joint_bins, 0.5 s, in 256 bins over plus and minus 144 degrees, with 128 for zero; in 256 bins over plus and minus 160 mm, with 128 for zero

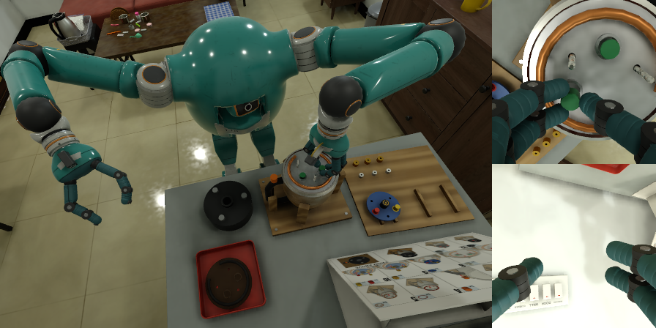R joints 103 131 -60 130 119 -36 -89, 478 -323 322, 75 39 -54, -46 89 0, 50, tips 0 -34 146, 12 33 147, -12 33 147. L joints 130 73 -76 114 -66 95 -73, 438 161 217, -1 1 -100, -82 -58 0, 7, tips 0 13 145, 12 -12 146, -12 -11 146. Torso joints 376. Base. Camera 745 -34 784, -54 1 -84, 19 97 -11

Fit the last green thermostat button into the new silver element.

128 128 128 128 128 128 128 100 128 128 128 128 128 128 128 128 128 127 128 128 129 127 127 128 0 128 128 128 128 128 128 128 128 128 128 128 128 128
